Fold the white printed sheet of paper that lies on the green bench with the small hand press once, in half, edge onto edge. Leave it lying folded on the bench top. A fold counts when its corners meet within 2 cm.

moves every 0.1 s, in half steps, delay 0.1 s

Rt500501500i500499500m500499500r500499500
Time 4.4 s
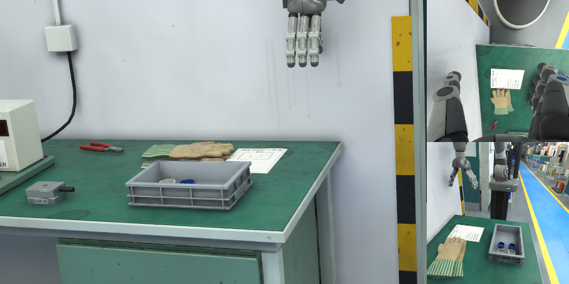C516 R556577719500600500465500406152t500408676i530590678m500590678r470590678e617471650

R485516500t500505500i500495500m500495500r500495500
R463542501502500499500t500505500i500495500m500495500r500495500
R447560503t500511500i500489500m500489500r500489500
R443562504502500499500t500510500i500489500m500489500r500489500
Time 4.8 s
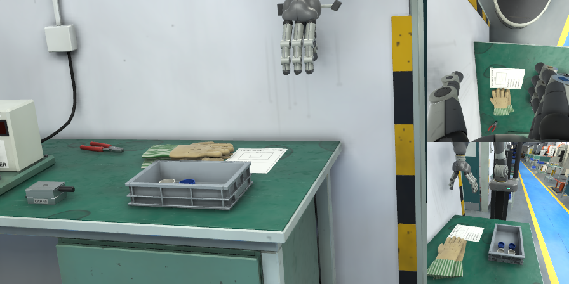C516 R549585719501600500465501406146t500414677i530583679m500583679r470583679e611474655

R447560503t500509499i500489499m500489499r500489499
R447560503504500501500t500507499i500490499m500490499r500490499
R445562504t500506499i500489499m500489499r500489499
R444562502t500506500i500488500m500488500r500488500
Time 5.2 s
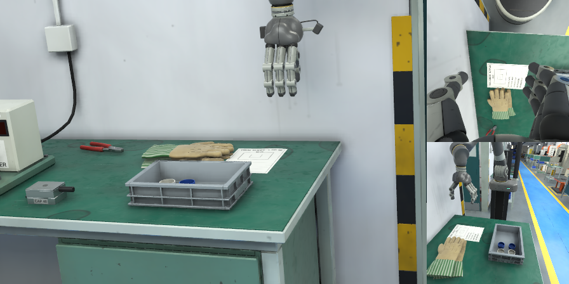C516 R537599720501600502465502406121t500424676i530568678m500568678r470568678e600481661

R447560503502500501500t500508500i500487500m500487500r500487500
R447560503504500501500t500509500i500487501m500487501r500487501
R444560502t500509500i500487500m500487500r500487500
R445560504504498499500t500510500i500488500m500488500r500488500
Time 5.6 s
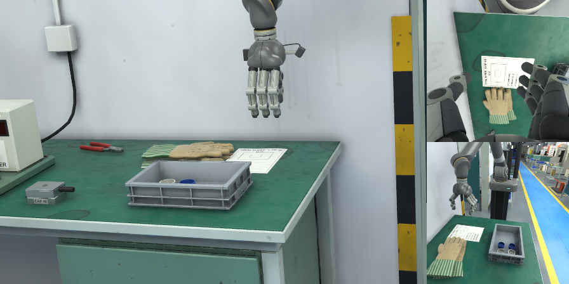C516 R525612721502600504465504407097t500433676i530553678m500553678r470553678e588489666

R447562503t500510500i500488500m500488500r500488500
R447560503502500501500t500511500i500488500m500488500r500488500
R461544501t500511500i500488500m500488500r500488500
R484518501t500511500i500488500m500488500r500488500
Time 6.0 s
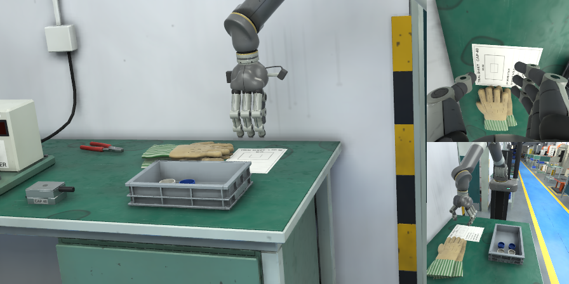C516 R514625721503600505465506406071t500444676i530539678m500539678r470539678e578500670

Rt500511500i500488500m500488500r500488500
Rt500512500i500495500m500495500r500495500
Rt500512500i500495500m500495500r500495500
Rt500512500i500496500m500496500r500496500
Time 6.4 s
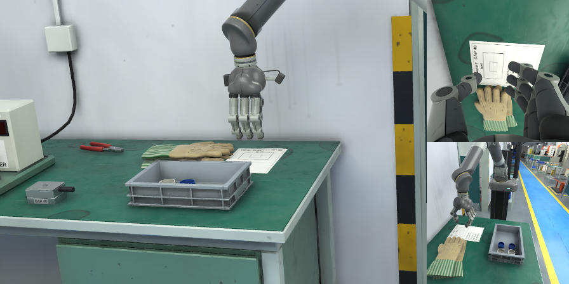C516 R514625721502600505465506406049t500457676i530529678m500529678r470529678e578500670

R500500500t500513500
Rt500509500i500499500m500499500r500499500e495496497
Rt500505498i500496499m500496499r500496499e493492498
Rt500502500i500499500m500499500r500499500e494492502
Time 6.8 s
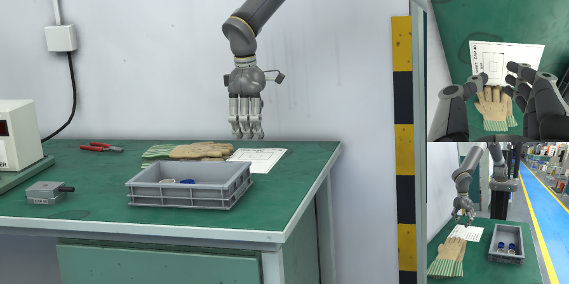C516 R514625721502600505465506406035t500468676i530526678m500526678r470526678e578499669

Rt500504499i500498500m500498500r500498500e493490504
R500502500t500510498i500496499m500496499r500496499e493488506
Rt500501500i500501500m500501500r500501500e492486507
Rt500501500e492486507
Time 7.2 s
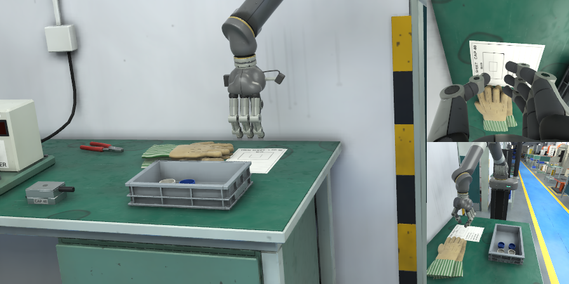C516 R514625721502600505465506406025t500474675i530523677m500523677r470523677e576496671

Re490484507
Rt500499501e490482507
Re488482508
Re488482508
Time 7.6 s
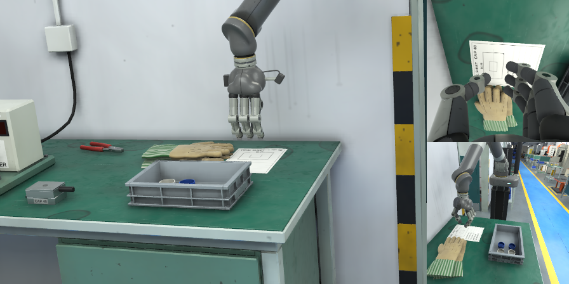C516 R514625721502600505465506406030t500472676i530525678m500525678r470525678e573493672

Re488482510
Re488482510
Re488482508
Re488484508
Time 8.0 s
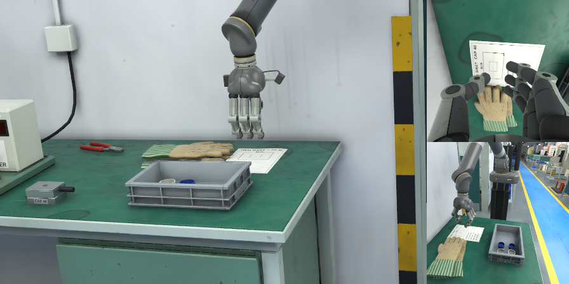C516 R514625721502600505465506406030t500472676i530525678m500525678r470525678e570489674

Re490484509
Re490484509
Re488484508
Re488486508
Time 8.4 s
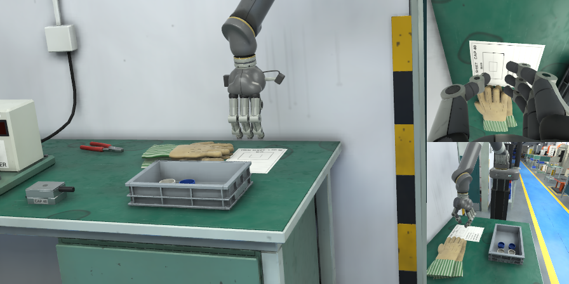C516 R514625721502600505465506406030t500472676i530525678m500525678r470525678e568486676

Re490486507
Re490486507
Re490486507
Re490488507
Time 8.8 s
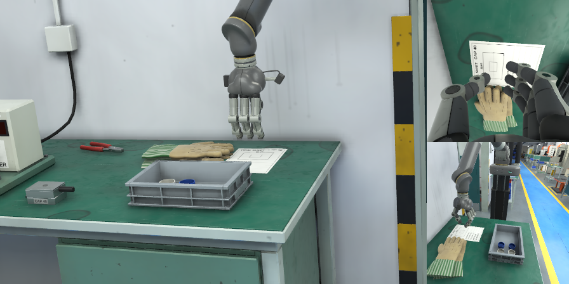C516 R514625721502600505465506406030t500472676i530525678m500525678r470525678e565483678

Re492488507
Re492488507
Re493490506
R500498500e495492504
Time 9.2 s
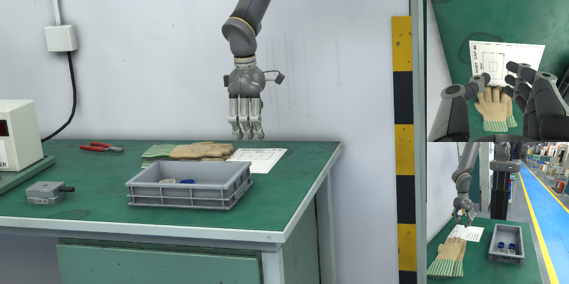C516 R514625721502600505465506406030t500472676i530525678m500525678r470525678e564481679

Re497492503
Re497492503
hold
Re498496501
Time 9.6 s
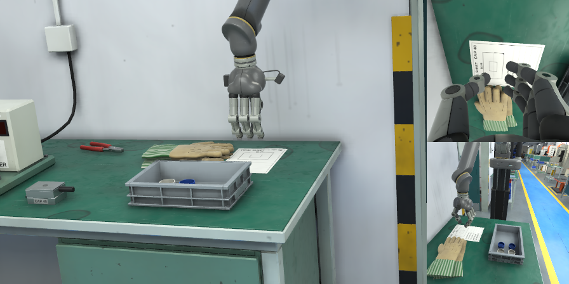C516 R514625721502600505465506406030t500472676i530525678m500525678r470525678e562480680

R500498500
hold
hold
hold
R498514501500496500500
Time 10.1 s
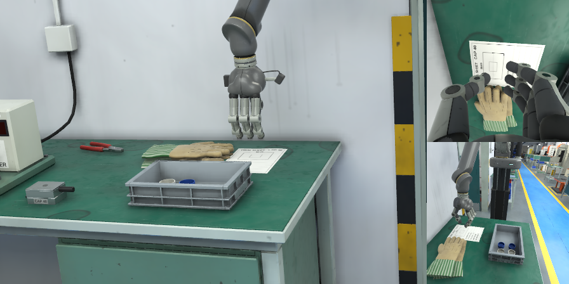C516 R514625721502600505465506406030t500472676i530525678m500525678r470525678e562479680

R498530501500490500500
R498538501500488500500
R498538501500490500500
R498538501
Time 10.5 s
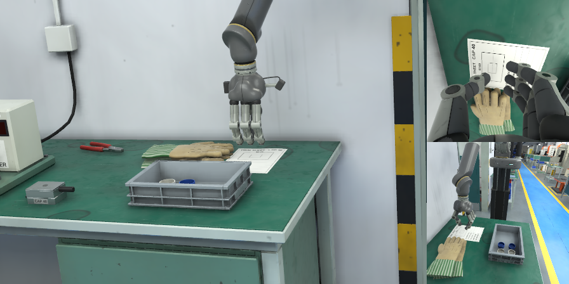C516 R513632721502600505472506404030t500472676i530525678m500525678r470525678e561486682

R500538500
R500534500
R500526500
R500514500
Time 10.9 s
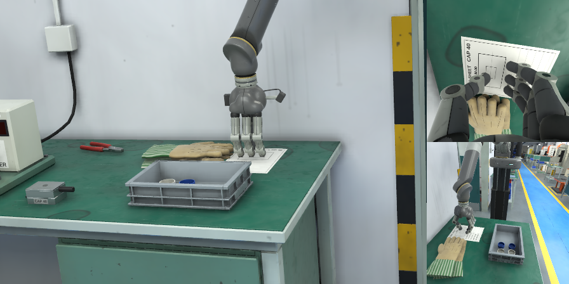C516 R513640721502600505473506404030t500472676i530525678m500525678r470525678e560492683

hold
hold
hold
R500502500
R500506500
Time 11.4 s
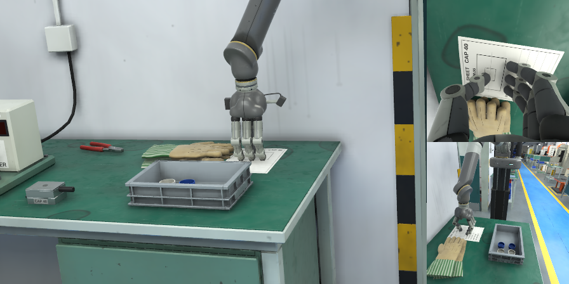C516 R513641722502600506473506404030t500472676i530525678m500525678r470525678e560493683

hold
hold
R538504487
R575504472i500501501m500501501
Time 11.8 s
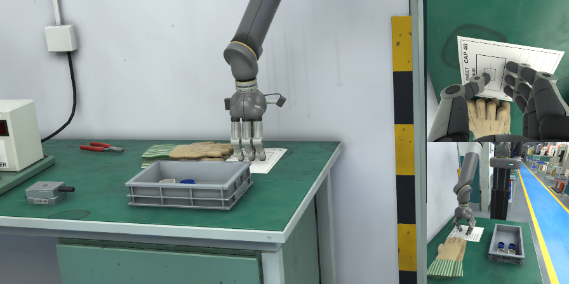C516 R516641721502600505473506404030t500472676i530524677m500525677r470525678e561491683

R586504466i500502501
R573504470502502499500m500502501r500501501
R549506482502514499500i500502501
R528506490499526498500m500503501
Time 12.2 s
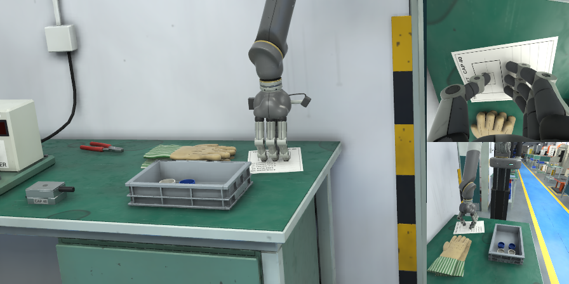C516 R530641715501600506468506405029t500472676i530524678m500524678r470526678e563483683

R519506492499532498500i500503501m500503501
R517506493499534498500
R517506493499534498500m500503501
R517506493499532498500i500503501m500503501
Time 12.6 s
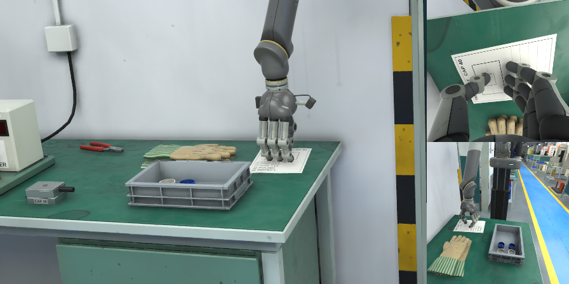C516 R534641714503600505446506416030t500472676i530525678m500525678r470525678e562482682

R517506493499532498500i500503501
R519506492501534498500i500503501
R518506491501534498500i500503501m500503501
R516506491499534498500
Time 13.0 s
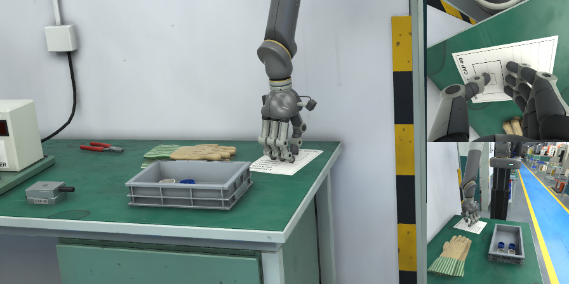C516 R537641712504600504427506432031t500472676i530525678m500526678r470526678e561482680

R514506492500534500500
R516506491500532500500m500502501r500500499
R516506491499532498500
R514506492499534498500m500501501
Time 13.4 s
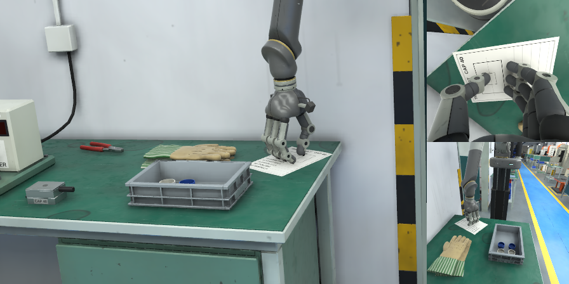C516 R540641711504600503412505453032t500472676i530526678m500527678r470525678e561481680

R514506492501534498500
R514506490501534498500m500500501r500500501e486504481
R511506482499532498500e486504479
R509506474499532498500e486504479
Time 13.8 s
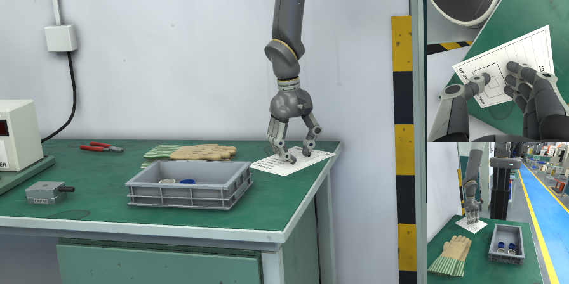C516 R542641708505600501403505477031t500472676i530526678m500526678r470526678e560480677

R506506469499534498500
R502506464499534498500m500501501
R500506458499532498500
R497506453499532498500i500501501r500501500
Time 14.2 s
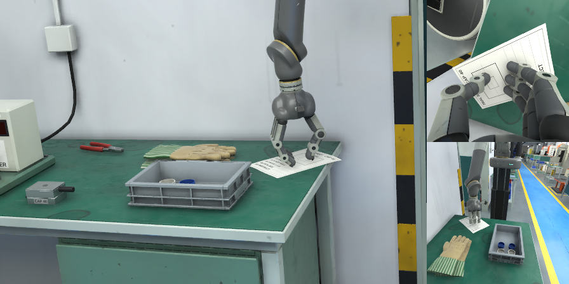C516 R543641701505600500400505502030t500472676i530526678m500525678r470525678e557479673

R495506447499534498500
R495506447499534498500m500502501
R495506447499532498500
R494506452499530498500i500502500
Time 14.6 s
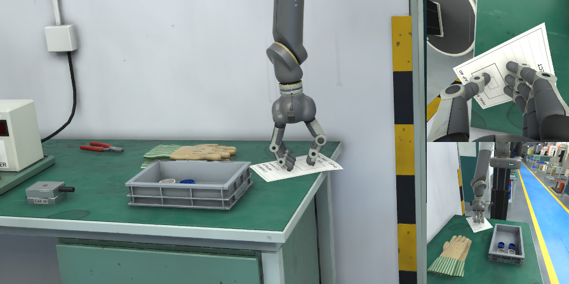C516 R542641691505600499404505527030t500472676i530525678m500525678r470525678e554478665

R497506468499518498500
R500506487499506498500
Rm500503501
R501506498
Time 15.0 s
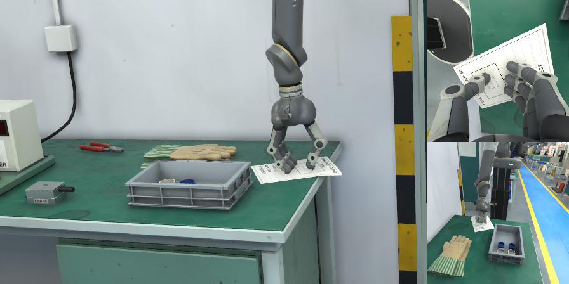C516 R541641687505600498407505535030t500472676i530526678m500525678r470526678e553478663

R501504498
R499496498
R499488498500498500500
R501488502500486500500i500499500m500501500
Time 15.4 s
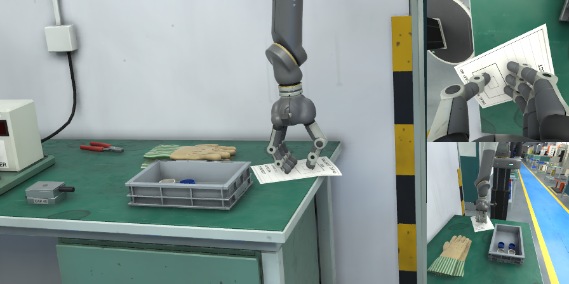C516 R541640686505600498406506534032t500472676i530527678m500527679r470526678e554477662

R502494506499474498500m500499499
R500498508500470500500m500498499
R500500508500468500500
R502500506500468500500
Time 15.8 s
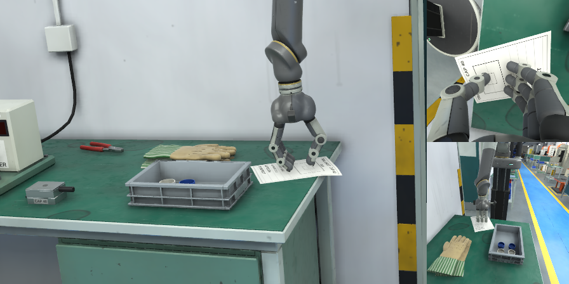C516 R541639688506600500401506513031t500472676i530526678m500526678r470526678e554476664

R502500506500468500500
R500500508500468500500
R500502508500470500500
R501510504500482500500
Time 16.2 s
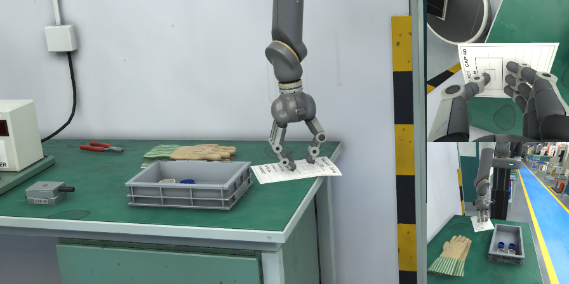C516 R542639690506600501401506488031t500472676i530526678m500526678r470526678e555476666

R504518499500496500500
R519514488500508500500
R537506477500516500500
R541506461499518498500
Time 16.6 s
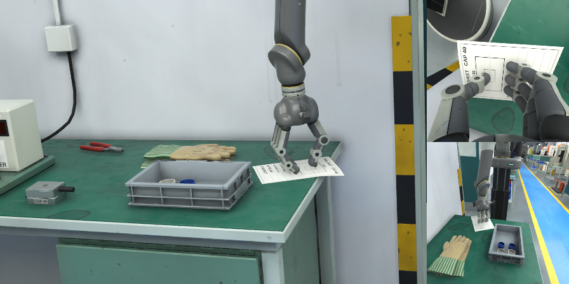C516 R545641687505600501400505492030t500472676i530525678m500525678r470526678e556476668

R530506452499520498500m500501501
R513506444499520498500
R502506443499518498500
R493506442499518498500
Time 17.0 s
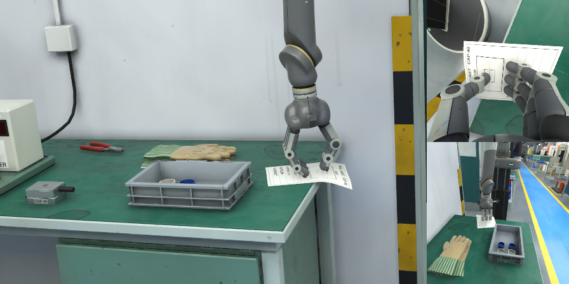C516 R549641677505600500400505506029t500472676i530525678m500524678r470525678e555475664

R487506441499520498500i500502501
R483506442499520498500m500503501
R482506445499518498500
R482506445499518498500m500504502r500501501
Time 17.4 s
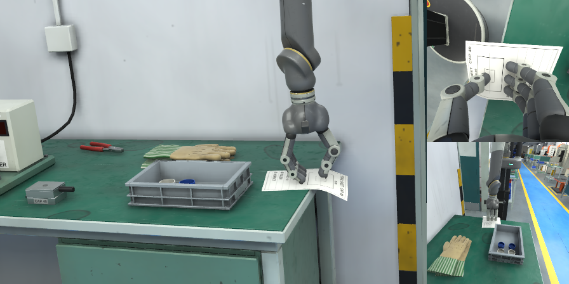C516 R545641665505600499402505521029t500472676i530524678m500524677r470525678e552474655

R482506445498518499500i500503501
R479506444498518499500
R480506445499518498500i500503501m500504502e485510442
R486506458499512498500e489506447
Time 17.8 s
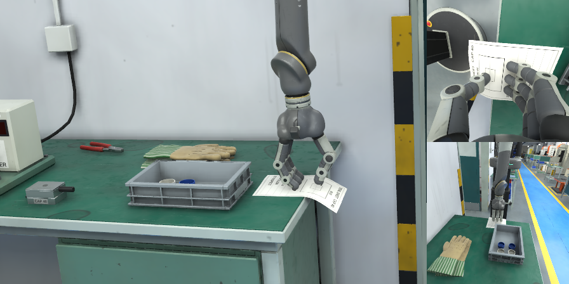C516 R541641654505600499406505534030t500472676i530526678m500525678r470525678e549475644

R492506471
R496506485m500504501
Rr500501500
Ri500501501
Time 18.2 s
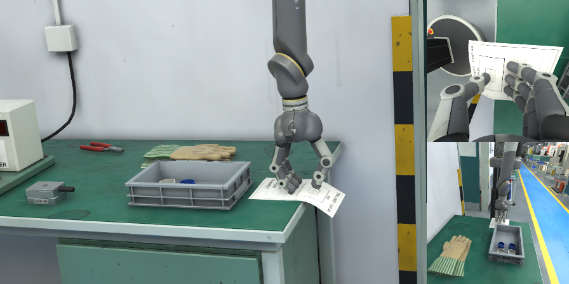C516 R540641650505600498407506536030t500472676i530526678m500525678r470526678e549475639

Rm500504501
hold
hold
R503510497502500506500
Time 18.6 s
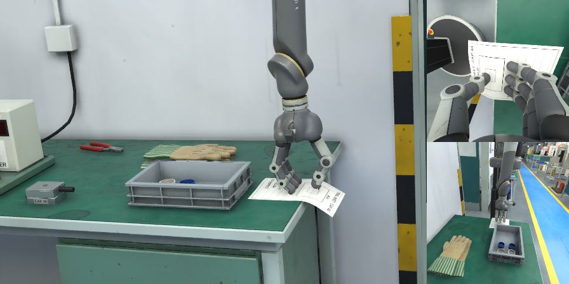C516 R540641650505600498407506536031t500472676i530526678m500526678r470526678e549475640

R507514496507500517500
R512514497511500522500e522514612
R512516499510500526500e522530602
R510518497511500530500i500501500
